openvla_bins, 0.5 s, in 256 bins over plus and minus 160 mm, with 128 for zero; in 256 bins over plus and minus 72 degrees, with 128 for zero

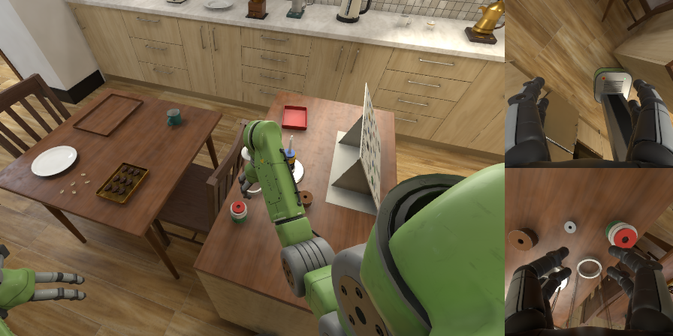R 23 70 814, -1 58 82, -98 16 -13, 58, tips 18 -37 146, 18 37 147, -18 37 146, -18 -37 146. L -452 295 533, 0 64 77, 88 -36 30, 126, tips 18 74 147, 18 -74 147, -18 -74 147, -18 74 147. Base. Head -28 50. Camera 799, 0 -64 -77

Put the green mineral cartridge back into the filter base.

73 155 130 121 129 127 117 128 128 128 128 128 128 128 128 128 128 128 128 128 128 128 128 128 128 255 128 128 128 128 128 128 128 128 128 128 128 128 128 128 128 128 128
